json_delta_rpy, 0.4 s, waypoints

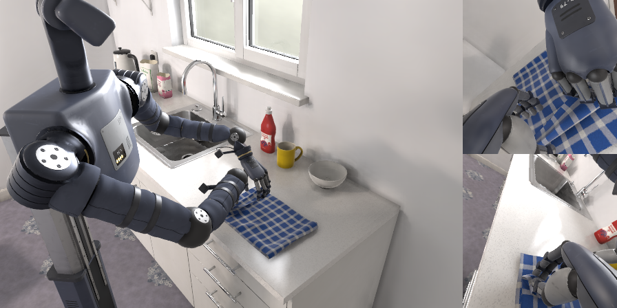R 347 248 946, 0 0 -100, -34 94 0, 0, tips 16 42 122, 21 57 124, 5 58 124, -12 54 122, -27 56 109. L 439 340 952, 3 -2 -100, -71 71 -4, 59, tips 15 -9 124, 21 -84 125, 4 -84 125, -13 -84 122, -28 -86 109. Camera 498 -744 1789, -11 85 -52, 99 11 -3

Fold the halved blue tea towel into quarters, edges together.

{"right": {"position": {"x": 1.0, "y": -1.8, "z": 4.8}, "grip": 0.01, "thumb": {"thumb_x": 0.0, "thumb_y": 2.9, "thumb_z": -1.0}, "index": {"index_x": -0.1, "index_y": -2.5, "index_z": -0.4}, "middle": {"middle_x": 0.0, "middle_y": -0.9, "middle_z": -0.3}, "ring": {"ring_x": 0.0, "ring_y": -0.2, "ring_z": -0.1}, "little": {"little_x": 0.1, "little_y": 0.0, "little_z": 0.0}}, "left": {"position": {"x": 0.0, "y": -0.3, "z": 0.0}, "rotation": {"roll": 0.0, "pitch": -0.2, "yaw": 0.0}, "thumb": {"thumb_x": -0.2, "thumb_y": -0.9, "thumb_z": 0.0}, "middle": {"middle_x": -0.1, "middle_y": -0.1, "middle_z": 0.1}, "ring": {"ring_x": 0.1, "ring_y": 0.1, "ring_z": 0.2}, "little": {"little_x": -0.3, "little_y": 0.6, "little_z": -0.1}}}
